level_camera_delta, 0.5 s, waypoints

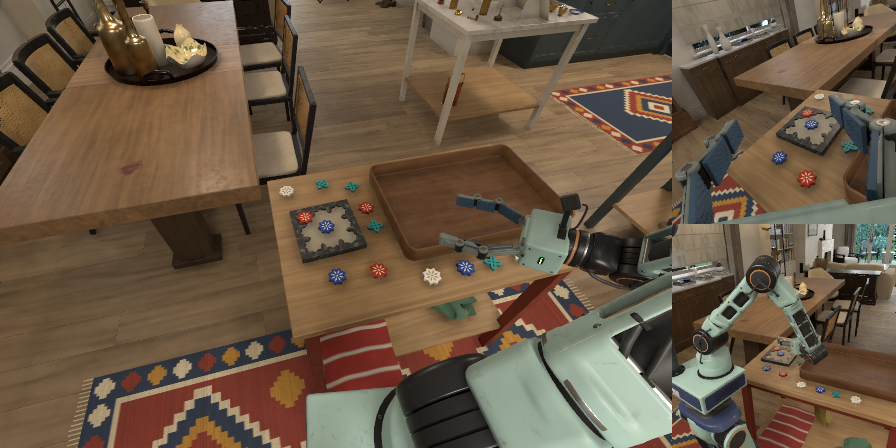R 238 458 401, -85 19 49, 50 -2 87, 105. Base. Camera 762, 0 76 65, 100 0 0

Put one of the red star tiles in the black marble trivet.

R444597530457542468485 B500500500
